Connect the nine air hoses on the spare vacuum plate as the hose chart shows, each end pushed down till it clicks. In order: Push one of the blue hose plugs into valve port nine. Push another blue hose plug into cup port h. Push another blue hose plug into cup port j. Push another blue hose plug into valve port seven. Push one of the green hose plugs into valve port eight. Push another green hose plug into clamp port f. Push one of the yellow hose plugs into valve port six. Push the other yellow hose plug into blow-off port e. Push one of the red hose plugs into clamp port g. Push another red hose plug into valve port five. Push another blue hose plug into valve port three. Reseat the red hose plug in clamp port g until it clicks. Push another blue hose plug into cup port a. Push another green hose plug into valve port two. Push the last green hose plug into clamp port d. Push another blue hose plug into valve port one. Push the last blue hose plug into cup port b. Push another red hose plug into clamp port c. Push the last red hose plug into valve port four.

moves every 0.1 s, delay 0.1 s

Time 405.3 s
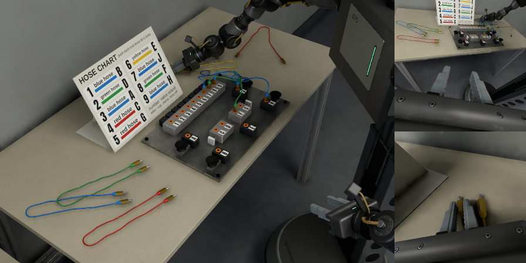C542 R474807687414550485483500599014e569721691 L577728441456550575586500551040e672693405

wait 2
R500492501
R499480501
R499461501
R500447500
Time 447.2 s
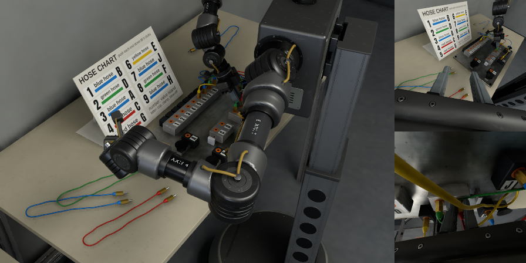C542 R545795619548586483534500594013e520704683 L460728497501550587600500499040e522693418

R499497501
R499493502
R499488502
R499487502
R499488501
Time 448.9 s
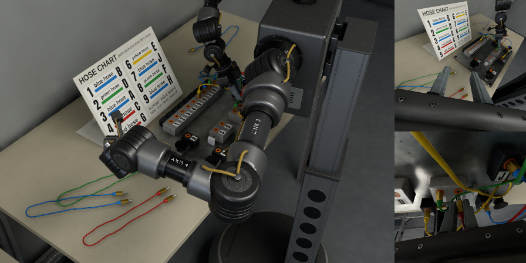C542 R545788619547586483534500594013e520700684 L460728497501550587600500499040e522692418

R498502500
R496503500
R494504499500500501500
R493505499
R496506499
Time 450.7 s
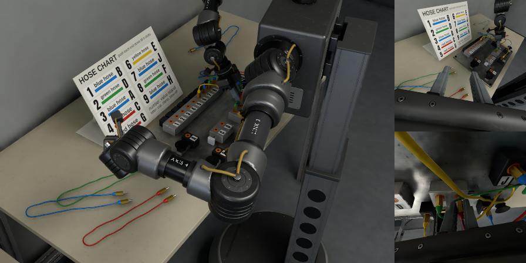C542 R545792619547587483534500594013e520702684 L460728497501550587600500499040e522692418

R500505500
R500505500
R500506501
R499507501
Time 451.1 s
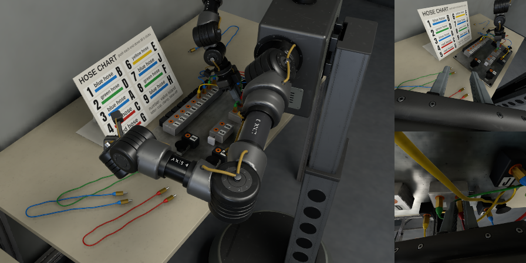C542 R546793619547587483534500594013e520703684 L460728497501550587600500499040e522692418

R499508501
R499508501
R499508501
R499509501
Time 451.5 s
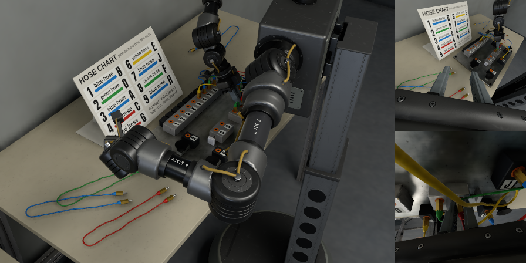C542 R545794619548586483534500594013e520704683 L460728497501550587600500499040e522692418

R499511501
R500512501
R500511501
R499500501500500501500
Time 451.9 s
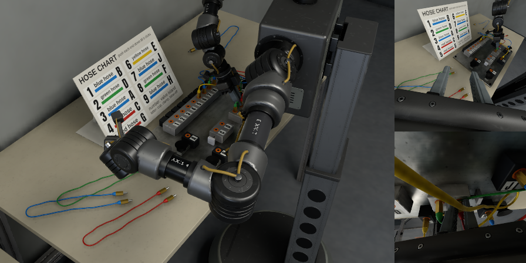C542 R545795619548586483534500594013e520705683 L461728497501550587600500499040e522692418

hold
R499501501
hold
hold
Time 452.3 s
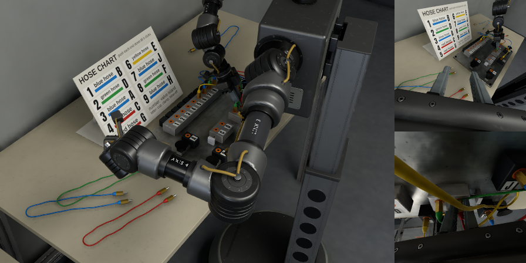C542 R545795619548586482533501594013e521705683 L460728497501550587600500499040e522693418

hold
R499506501501501501500
R500510501502501501500
R500511501
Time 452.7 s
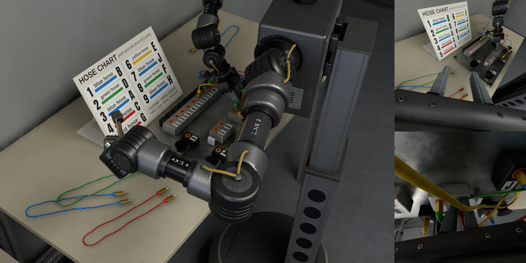C542 R545795619548586482534500594013e521705683 L460728497501550587600500499040e522692418

hold
hold
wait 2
R500508502
R500505502
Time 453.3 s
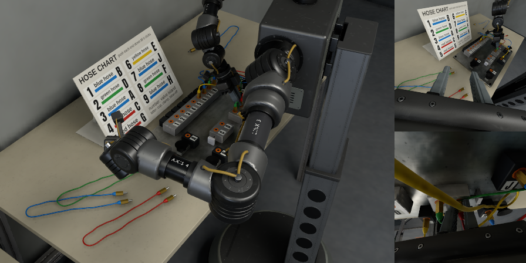C542 R545795619549586483534499594013e520705683 L461728497501550587600500499040e522692418

R500502502
R499500502
hold
hold
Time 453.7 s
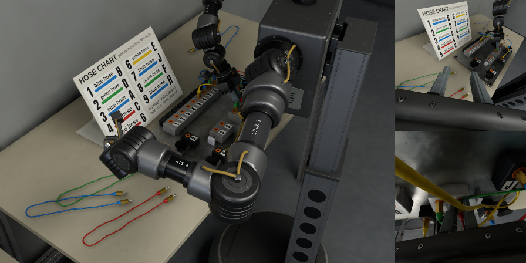C542 R546795619548586483534500594013e521705683 L460728497501550587600500499040e522693418

R499496501
R499492502
R499488502
R499487502
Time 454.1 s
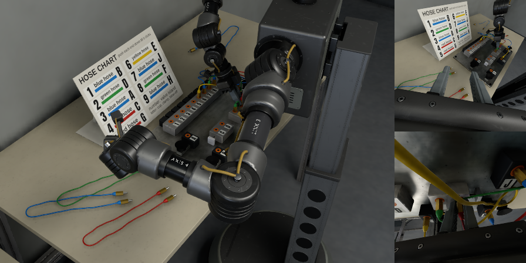C542 R546793619547587483534500594013e520705683 L460728497501550587600500499040e522693418

R499488501
R501490500
R501494500
hold
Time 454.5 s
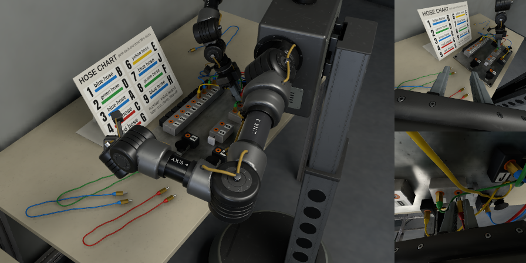C542 R545789619547587484534499594013e520701684 L460728497501550587600500499040e522692418

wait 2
R500502502
R501503504499500500500
R502505506
R502506506
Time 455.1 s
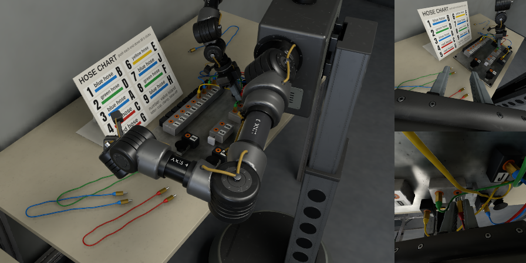C542 R545789620547587483534500594013e521701685 L460728497501550587600500499040e522692418

R501506503
R500505499
R498503494
R497501491
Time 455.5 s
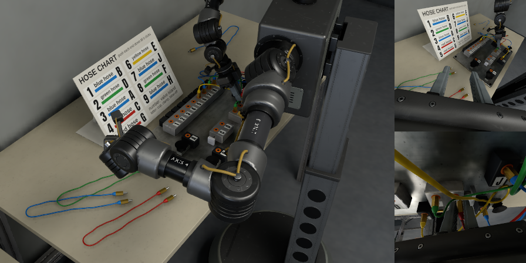C542 R546791621547587483534500594013e522702686 L460728497501550587600500499040e522692418

R497500491
R498500494
R500500500
R501500504
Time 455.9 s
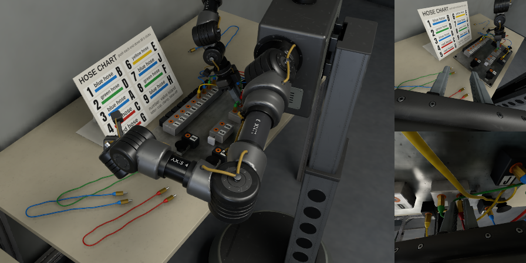C542 R545792618547587483534500594013e520703683 L460728497501550587600500499040e522692418

hold
R501500502
hold
hold
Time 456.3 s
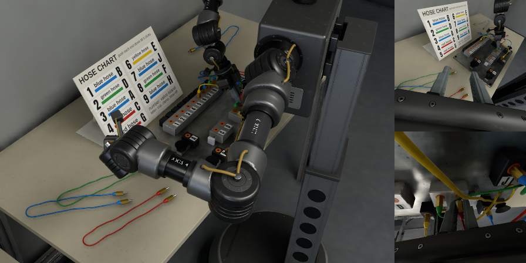C542 R545792619547587483534500594013e521703684 L460728497501550587600500499040e522692418

hold
R500501500
R500503500
R500505500
R500505500
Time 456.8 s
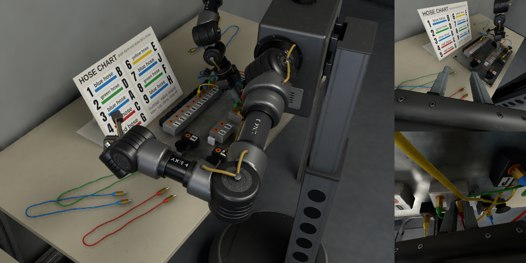C542 R545792619547586483534500594013e521704684 L460728497501550587600500499040e522692418

R500506501
R499508501
R499508501
R499508501
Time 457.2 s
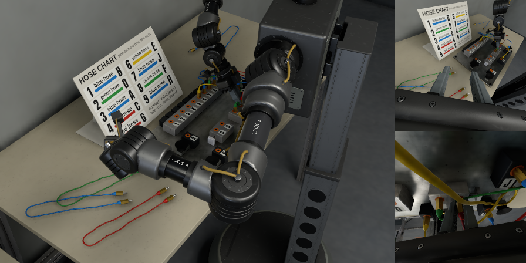C542 R545794619548586482534500594013e521705684 L460728497501550587600500499040e522692418

R499508501
R499509501
R499511501
R499512501
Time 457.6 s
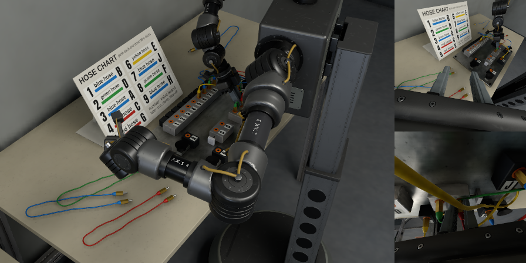C542 R545795619548586482534500594013e521706684 L461728497501550587600500499040e522692418

R499511501
R499500501500500500500
R499500501500500501500
hold
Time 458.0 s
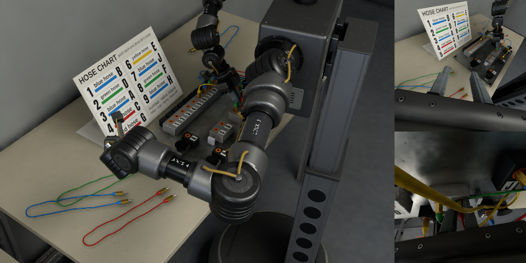C542 R545795619549585482534500594014e521706683 L461728497501550587600500499040e522692418

R499502501
hold
hold
R499501501501500502500
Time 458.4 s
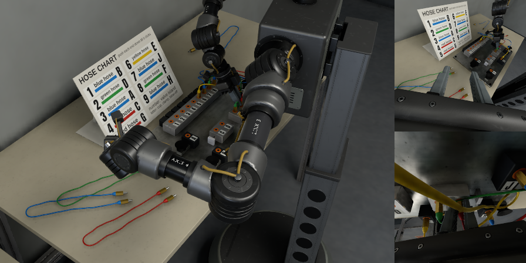C542 R545795619549586482534500594013e521706684 L460728497501550587600500499040e522693418

R499500501
hold
R499500501501500501500
hold
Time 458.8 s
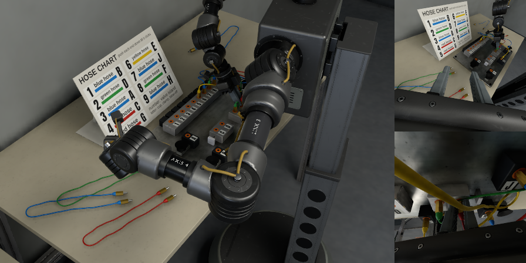C542 R546795619548586482534500594013e521706684 L460728497501550587600500499040e522693418

hold
R499500501501500500510
R499500501500500500509
hold
hold
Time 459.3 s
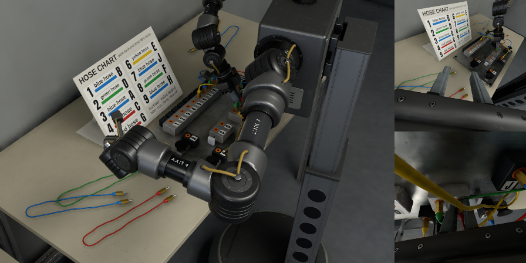C542 R546795619548586483534500594013e521706683 L460728497501550587600500499040e522692418

R499500501501500501500
hold
R499499499
R497495500
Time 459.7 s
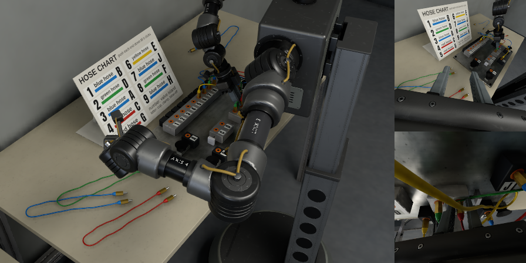C542 R545795619547587483534500594022e521706684 L460728497501550587600500499040e522692418

R494489501
R490479503
R487469505
R488460504
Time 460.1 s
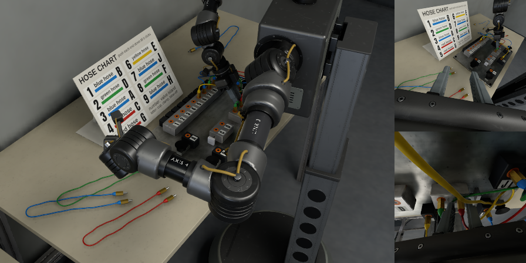C542 R543791620547587483534500594022e520702684 L460728497501550587600500499040e522692418

R492455503
R496455502
R499459501e500466505
R500469500
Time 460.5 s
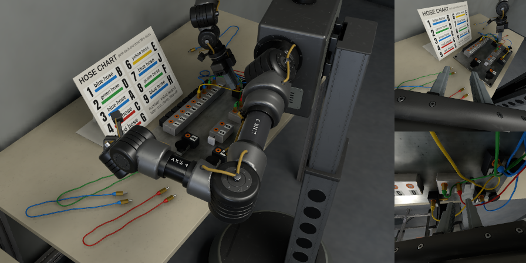C542 R539774621546587483534500594022e520689687 L460728497501550587600500499040e522692418

R501479500
R501489500
hold
hold
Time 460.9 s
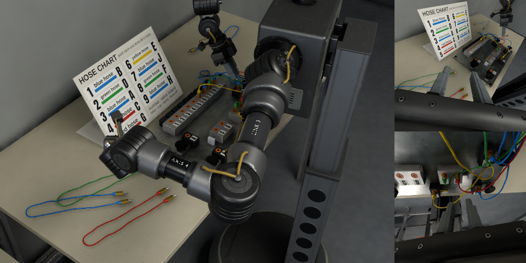C542 R539765621547587483534500594022e521681688 L460728497501550587600500499040e522693418

hold
R499500505500504501518
R498500512501509503500
R497501525503517506500
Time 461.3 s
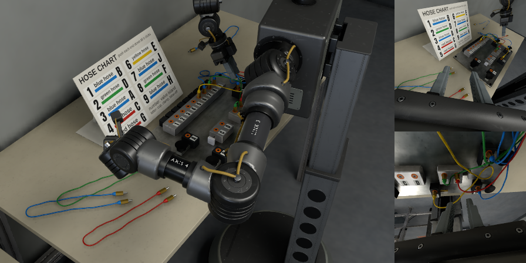C542 R539765622546587482537500593032e521681689 L460728497501550587600500499040e522693418

R497501536504522509500
R498501548506527510500
R501501556508530510500e564491548
R506501562509531509500e572492543
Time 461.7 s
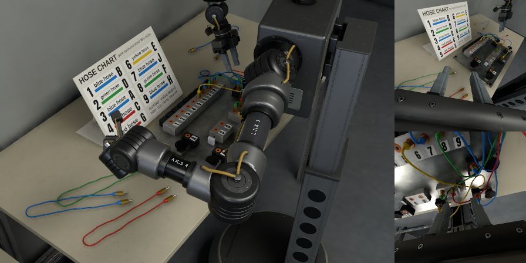C542 R538765637528593476564500577040e537680704 L460728497501550587600500499040e522693418

R511500565510530508500e577492539
R518500566510530506500
R525500566511529505500
R532503563511528504500
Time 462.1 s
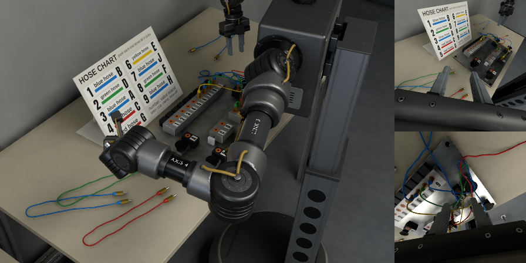C542 R543765663509598480590500544040e567677720 L460728497501550587600500499040e522693418

R537506561512527503500
R541512556512527502500
R544518551512527501500
R548525546512528500500
